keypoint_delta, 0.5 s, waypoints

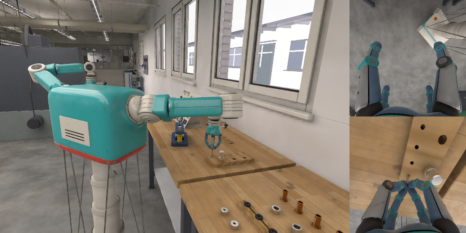R 212 446 1026, 0 100 -1, -25 -1 -97, 8, tips 0 -11 123, 11 0 122, 0 10 123, -11 0 122. L -559 251 1366, 0 100 0, 87 0 -50, 126, tips 0 73 123, 73 0 123, 0 -73 123, -73 0 123. Base. Camera 529, 0 26 97, 100 -1 0

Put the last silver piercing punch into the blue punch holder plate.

R417426634500499491495499510t500516491i478500486m500476483r521500486 L500500500 B500500500
